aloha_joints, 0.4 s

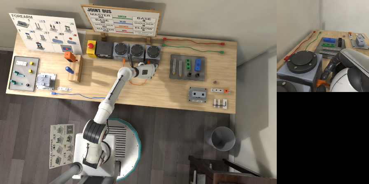R joints 18 26 98 -77 39 130, 727 -330 840, 54 -8 -84, -11 -99 2, 5, tips 24 47 155, 25 86 157, 9 61 100, -14 60 85, -32 57 78. Torso joints 357. Base. Camera 319 -272 2205, 14 1 -99, 5 -100 0
[0.322, 0.462, 1.715, -1.341, 0.688, 2.264, 0.04, 0.024, 0.047, 0.155, 0.025, 0.086, 0.157, 0.009, 0.061, 0.100, -0.014, 0.060, 0.085, -0.032, 0.057, 0.078, 0.357, 0.000, 0.000, 0.000]

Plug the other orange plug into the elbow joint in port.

[0.314, 0.438, 1.724, -1.334, 0.729, 2.289, 0.03, 0.025, 0.048, 0.155, 0.025, 0.086, 0.157, 0.009, 0.062, 0.103, -0.014, 0.059, 0.090, -0.031, 0.057, 0.080, 0.357, 0.000, 0.000, 0.000]
